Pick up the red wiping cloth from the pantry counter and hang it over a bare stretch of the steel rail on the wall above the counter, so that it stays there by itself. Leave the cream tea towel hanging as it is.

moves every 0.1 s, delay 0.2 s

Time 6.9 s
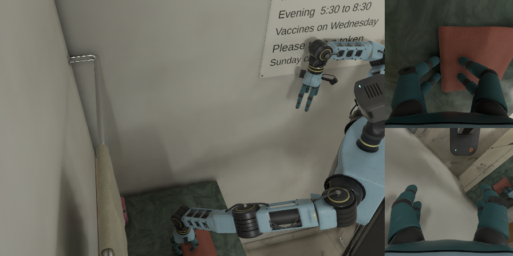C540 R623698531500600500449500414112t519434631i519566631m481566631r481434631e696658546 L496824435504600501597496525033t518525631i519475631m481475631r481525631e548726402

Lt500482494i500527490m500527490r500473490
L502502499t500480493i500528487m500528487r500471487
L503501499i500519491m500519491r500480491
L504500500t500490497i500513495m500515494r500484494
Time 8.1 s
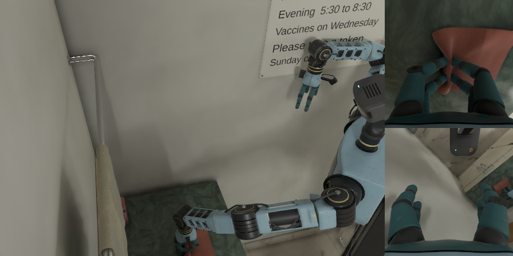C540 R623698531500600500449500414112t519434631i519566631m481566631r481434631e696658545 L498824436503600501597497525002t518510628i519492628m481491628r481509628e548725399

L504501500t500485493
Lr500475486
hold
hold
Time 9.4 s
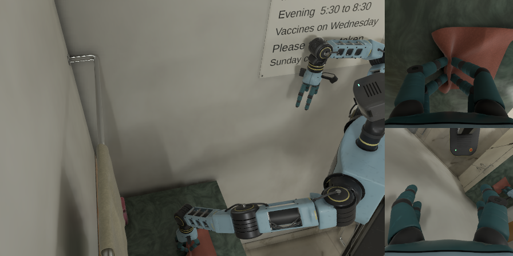C540 R622696531500600500449500414112t519434631i519566631m481566631r481434631e696655545 L499822436503600501597497525001t518510628i519492628m481492628r481509629e547722399

R501474499e499473500 L501473499e500475501
R501480500e499476502 L501479500e502480505
R501489500e499484502 Le502488505
hold
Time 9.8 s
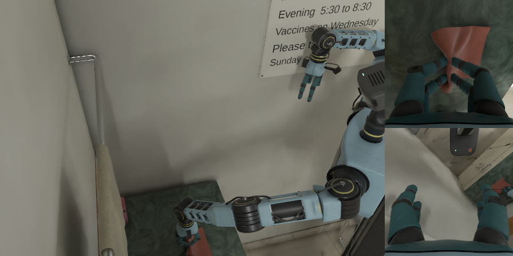C540 R623685530500600500449500414112t519434631i519566631m481566631r481434631e696646545 L499811436503600501597497525001t518510628i519492628m481492628r481509629e547711398

hold
hold
hold
L501499499
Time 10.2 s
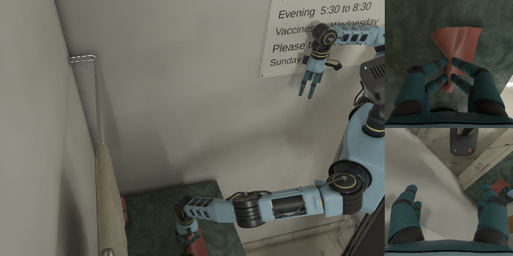C540 R622683531500600500449500414112t519434631i519566631m481566631r481434631e696642546 L499809436503600501597496525001t518510628i519492628m481492628r481509629e547708399

L501498499
L501495499501499500500
L501490499502498500500
L501481499503495501500
L501471499505492501500
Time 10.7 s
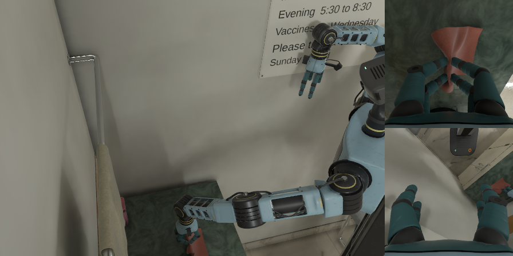C540 R622683531500600500449500414112t519434631i519566631m481566631r481434631e696642545 L499808436503600501597496525001t518510628i519492628m481492628r481509629e547708399

L501462498508488501500
L502455498510484501500
L502451498511482501500
L502449498512481501500m500524486
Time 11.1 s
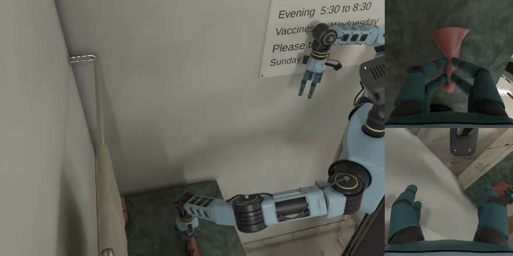C540 R622683531500600500449500414112t519434631i519566631m481566631r481434631e696642546 L499798436501600508594496535001t518510628i519492628m481492628r481509629e546701391

L502449499512480501500
L502449499512480501500m500524486e511478464
L502452499512480501500i500524486e514482467
L502456498513480501500t501484492e515484469
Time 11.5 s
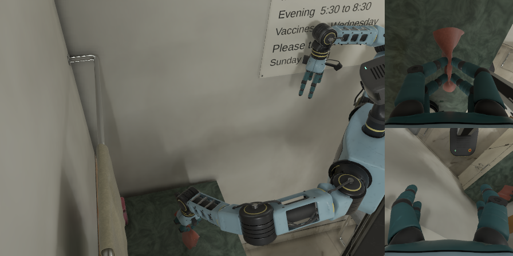C540 R622682530500600500449500414112t519434631i519566631m481566631r481434631e696642546 L499780436495597522583492555001t518510628i519492628m481492628r481509629e548692376

L502461499513480501500r500474484e515492471
L502466499513480501500e516494473
L503470499512480501500
L503471499512480501500i500525485
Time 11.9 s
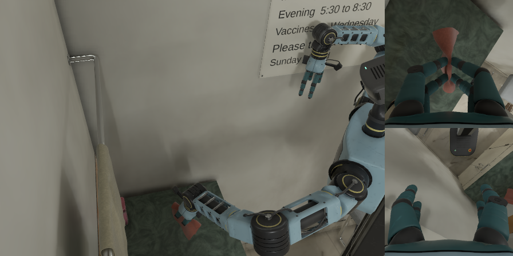C540 R622682530500600500449500414112t519434631i519566631m481566631r481434631e696642546 L499765435486593534568484572001t518509628i519492628m481492628r481509629e554686365

L503472500512480502500
L503472500513480502500
L503472500513480502500m500524486
L503472500513480502500
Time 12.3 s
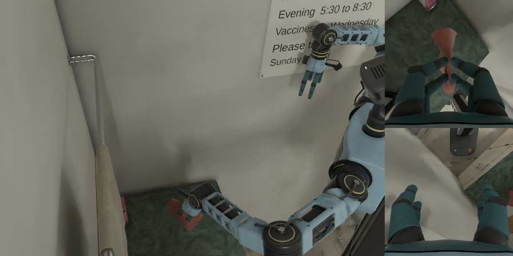C540 R622682530500600500449500414112t519434631i519566631m481566631r481434631e696642546 L499755435475587543549474583001t519509628i519492628m481493628r481509629e559685356

L503472500512480502500
L503472500512480502500
L502470500512480501500
L502468500513480501500
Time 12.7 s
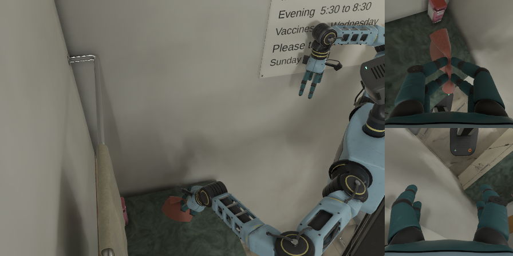C540 R622682530500600500449500414112t519434631i519566631m481566631r481434631e696642546 L500745435461579547529462588001t519509628i519492628m481493628r481509629e565686350

L500463500513480502500
L499459500512480502500
L498455500512480502500
L497454499512480502500
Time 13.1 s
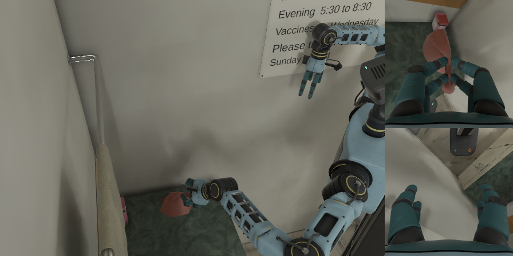C540 R622682530500600500449500414112t519434631i519566631m481566631r481434631e696642546 L499734435448571548509449585001t519509628i519492628m481493628r481509629e569688346

L497453499512480502500
L497453499512480502500
L497453500512480502500
L497453500512480502500
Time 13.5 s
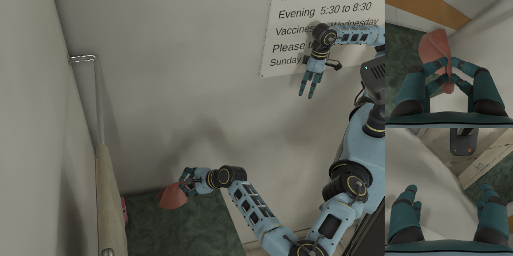C540 R622682530500600500449500414112t519434631i519566631m481566631r481434631e696642546 L498717435436563543490437577001t519509628i519492628m481493628r481509629e571687345

L497453500513480502500r500474484
L497453499513480502500
L497452499512480503500m500524485e490482512
L497453499512480502500e488481514
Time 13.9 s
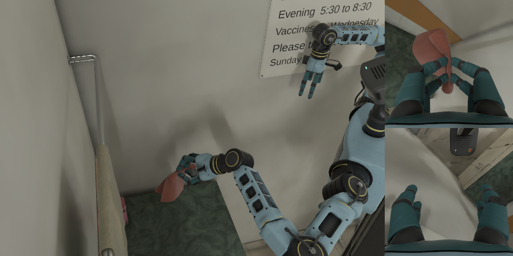C540 R622682530500600500449500414112t519434631i519566631m481566631r481434631e696642546 L496701435425556535474426562001t519509628i519492628m481493628r481509629e569684346

L496452500512480502500e487478517
L497453500512480502500e487478519
L496452500512479503500
L497452500512479503500
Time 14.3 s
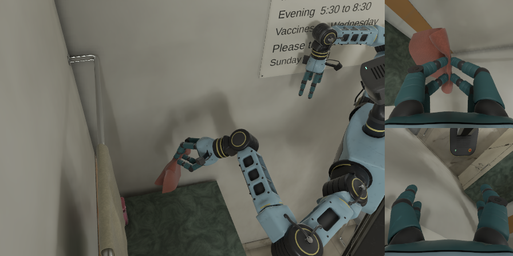C540 R622682530500600500449500414112t519434631i519566631m481566631r481434631e696642546 L494685434416550524463417543001t519509628i519492628m481493628r481509629e565678351

L497452500512480502500
L497453500512480502500
L497454499511480502500
L497456500511481503500
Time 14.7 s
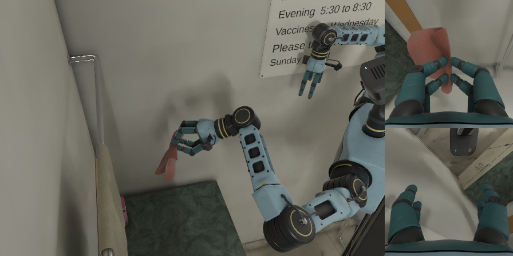C540 R622682530500600500449500414112t519434631i519566631m481566631r481434631e696642545 L492668434411545509457412520001t519509628i519492628m481493628r481509629e561670358

L498464500509485502500e497478522
L499474500507489502500
L501486499
hold
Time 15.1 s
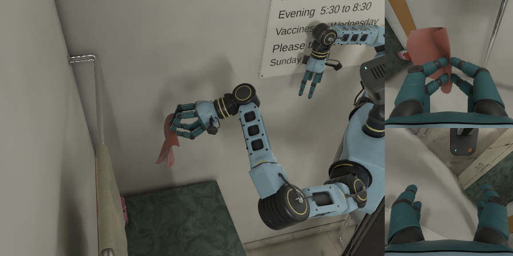C540 R622683531500600500449500414112t519434631i519566631m481566631r481434631e696642545 L491654433410543496457410500001t519509628i519492628m481493628r481509629e558662367

hold
L501499499
hold
hold
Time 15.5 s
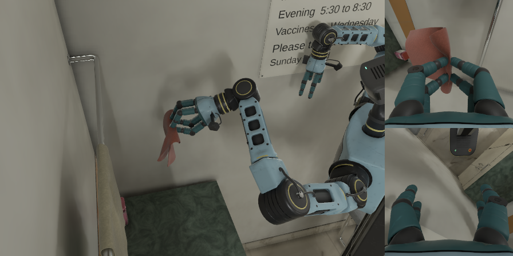C540 R623682531500600500449500414112t519434631i519566631m481566631r481434631e696642546 L491651433410542493458409496001t519509628i519492628m481493628r481509629e558659369

hold
hold
hold
hold
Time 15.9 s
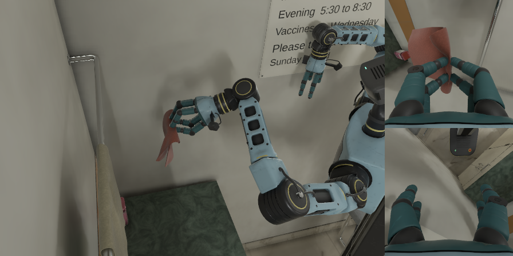C540 R622683531500600500449500414112t519434631i519566631m481566631r481434631e696642546 L490651433410542494458409497001t519509628i519492628m481493628r481509629e558659369

hold
hold
hold
hold
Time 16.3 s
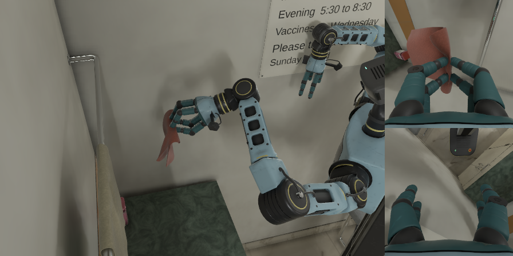C540 R622682530500600500449500414112t519434631i519566631m481566631r481434631e696642546 L490651433410542494458409497001t519509628i519492628m481493628r481509629e558659369

hold
hold
L501498499
L499494498501499501500
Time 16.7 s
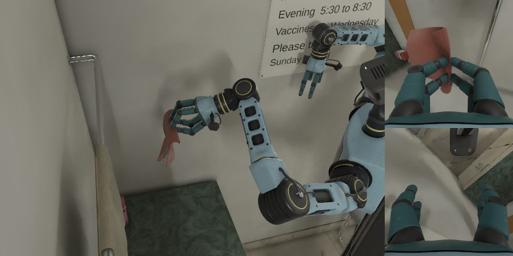C540 R622682531500600500449500414112t519434631i519566631m481566631r481434631e696642546 L490651433410542494458409497001t519509628i519492628m481493628r481509629e558659369

L496487498503498503500
L492475497506496506500
L487464497508494510500
L483453496511492513500
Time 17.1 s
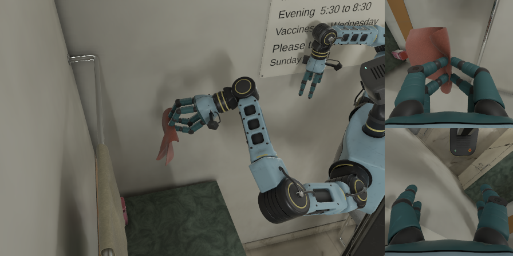C540 R622682530500600500449500414112t519434631i519566631m481566631r481434631e696642546 L489649433409541493460409494001t519509628i519492628m481493628r481509629e558659370

L480446495513491515500
L479442494514491516500
L478441494514491516500e502482523
L476442494513492517500
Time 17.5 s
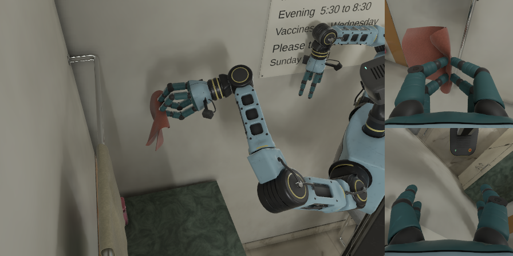C540 R622683531500600500449500414112t519434631i519566631m481566631r481434631e696642546 L482632431405529489474406479001t519509628i519492628m481493628r481509629e558655375

L474445493513492518500
L470452492512493517500
L467461491510494516500
L465473491508496513500
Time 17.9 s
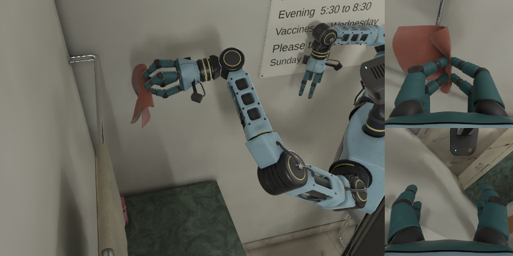C540 R623682531500600500449500414112t519434631i519566631m481566631r481434631e696642546 L473612429402513482495408462001t519509628i519492628m481493628r481509629e558650383

L465485490505497510500
L468497490
L472506491501499503500
L476512492
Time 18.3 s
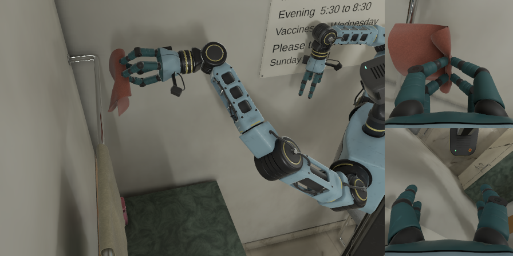C540 R622683531500600500449500414112t519434631i519566631m481566631r481434631e696642546 L460603426403502478509412454001t519509628i519492628m481493628r481509629e558648393

L479514493
L480515494
L481514495499500500500
L483516495497500498500
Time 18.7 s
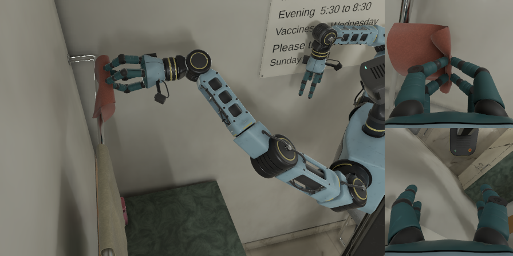C540 R623682531500600500449500414112t519434631i519566631m481566631r481434631e696642546 L451607424403500477510412454001t519509628i519492628m481493628r481509629e556650398

L487517496495500496500
L491519497492500494500
L495519497490500492500
L499518498487500490500
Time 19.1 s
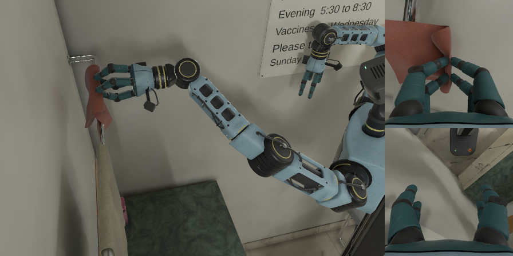C540 R622683531500600500449500414112t519434631i519566631m481566631r481434631e696642546 L445613422403503477507410458001t519509628i519492628m481493628r481509629e555652401

L502517498484501489500
L504516500483501489500
L506516500483502489500
L507515501485502489500
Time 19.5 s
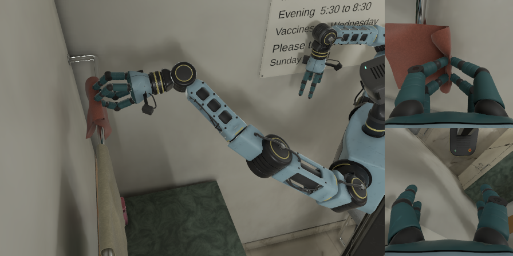C540 R622682531500600500449500414112t519434631i519566631m481566631r481434631e696642546 L444620422403510477496404473001t519509628i519492628m481493628r481509629e554653401

L507513500487502490500
L506510500491501492500
L505507500494501495500
L504503500
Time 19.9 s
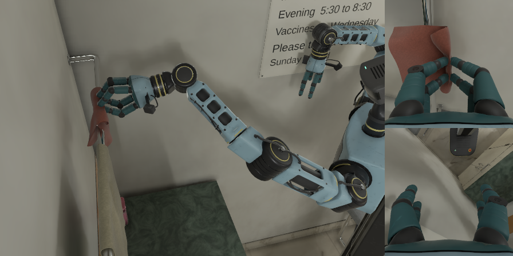C540 R622682531500600500449500414112t519434631i519566631m481566631r481434631e696642546 L445625422405518476484402491001t519509628i519492628m481493628r481509629e554653399

L503501499499500499500
L502499499500500499500
L502499499
hold
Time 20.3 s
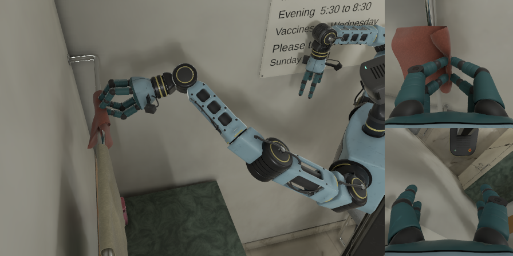C540 R622682531500600500449500414112t519434631i519566631m481566631r481434631e696642546 L446627422405520476480402495001t519509628i519492628m481493628r481509629e554654398

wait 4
L502499499t500490496i500518490m500517491r500481490
L502498499t500505501i500499499m500499499r500500498
L502497499t500518503i500483502m500482503r500517502
L502496499t500520503i500478503m500478503r500521503
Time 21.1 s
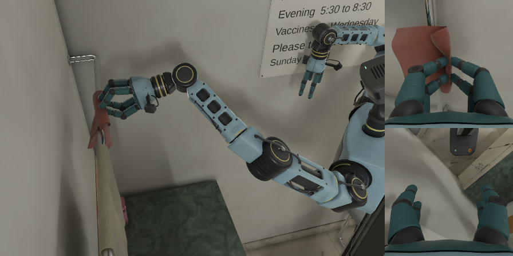C540 R622682531500600500449500414112t519434631i519566631m481566631r481434631e696642546 L446626422405521476480402494001t519509628i519492628m481493628r481509629e554653399

L502496499m500480502r500519502
L502496499i500490501m500490501r500509501
L502496500i500497500
L502496500i500499500
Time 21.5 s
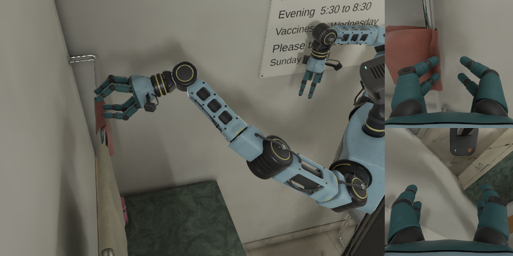C540 R623682531500600500449500414112t519434631i519566631m481566631r481434631e696642546 L446625422405521476480402494040t519529631i519473631m481472631r481528631e554653400

L502496500
L505497500
L508498500m500501500
L514498501
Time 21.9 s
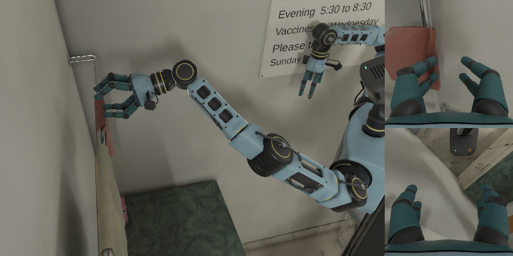C540 R622682531500600500449500414112t519434631i519566631m481566631r481434631e696642546 L446624423405521476480402494042t519529631i519471631m481470631r481530631e554652401

L520498502
L527498505
L533498507
L540499509
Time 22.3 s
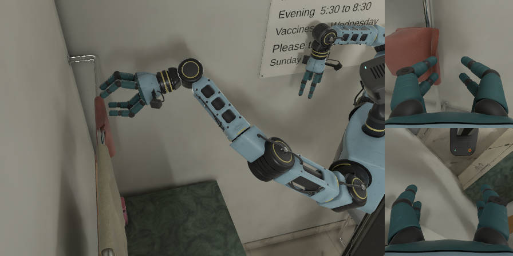C540 R622682531500600500449500414112t519434631i519566631m481566631r481434631e696642546 L451624424405521476480402495042t519530631i519471631m481471631r481530631e555652397

L545502510
L550504511e507497478
L553506512
L551506511
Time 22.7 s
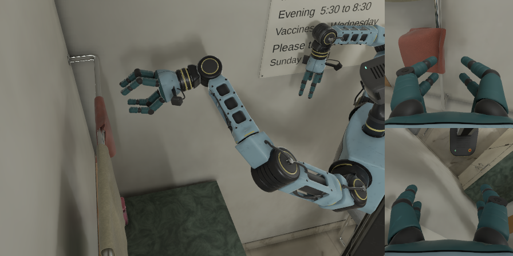C540 R622682531500600500449500414112t519434631i519566631m481566631r481434631e696642546 L464624427405520476481402495042t519530631i519471631m481471631r481530631e555652388

L545505510
L533504507
L523503505
L512502502
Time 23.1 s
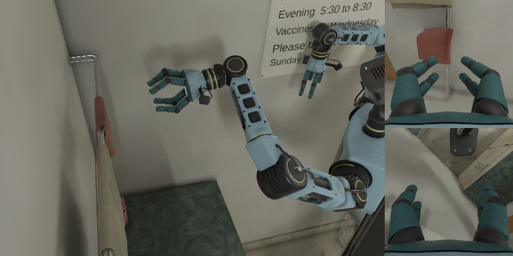C540 R623682530500600500449500414112t519434631i519566631m481566631r481434631e696642545 L481626431405520476481402495042t519530631i519471631m481471631r481530631e558651382

hold
hold
hold
hold
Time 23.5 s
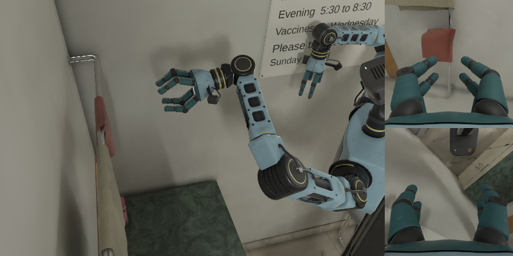C540 R622683531500600500449500414112t519434631i519566631m481566631r481434631e696642545 L485627432405521476480402494042t519530631i519471631m481471631r481530631e558651381

hold
L502499499
hold
hold
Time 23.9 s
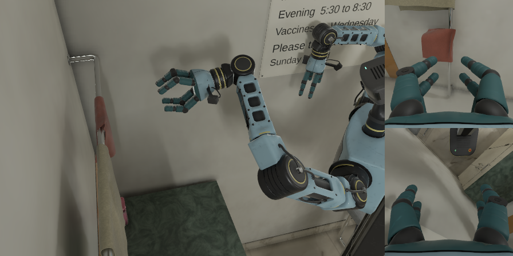C540 R623682531500600500449500414112t519434631i519566631m481566631r481434631e696642545 L485627432405521476480402494042t519530631i519471631m481471631r481530631e558651381

L502500499
hold
hold
hold
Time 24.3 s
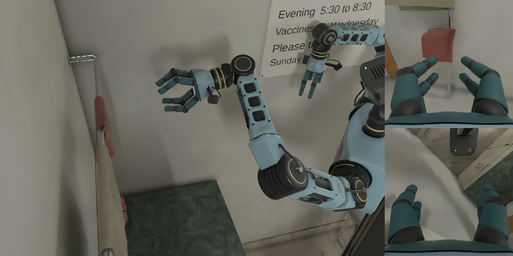C540 R623682531500600500449500414112t519434631i519566631m481566631r481434631e696642545 L485627432405521476480402494042t519530631i519471631m481471631r481530631e558651381

done
